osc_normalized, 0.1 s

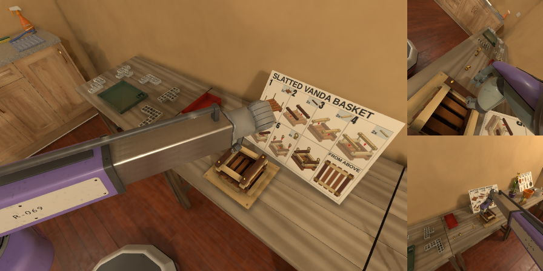R 660 -276 906, 4 0 -100, 15 99 1, 32, tips 15 24 122, 24 71 123, 6 71 123, -8 31 78, -18 32 70. Base. Camera 262 -527 1485, 51 45 -73, 54 -83 -14

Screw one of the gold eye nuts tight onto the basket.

[0.000, 0.000, 0.000, 0.000, 0.000, 0.000, 0.32, 0.000, 0.000, 0.000, 0.000, 0.000, 0.000, 0.000, 0.000, 0.000, 0.000, 0.000, 0.000, 0.000, 0.000, 0.000, 0.000, 0.000, 0.000]
